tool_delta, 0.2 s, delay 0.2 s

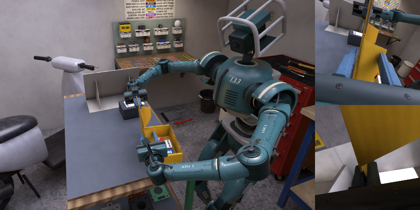R -84 496 877, 20 0 -98, 98 -10 20, 2. L -35 560 739, -19 0 98, 98 -10 19, 42. Base. Camera 1596, 0 49 87, 100 -1 0

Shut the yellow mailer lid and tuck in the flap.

R500500501501500500498 L500499504500500500500 B500500500
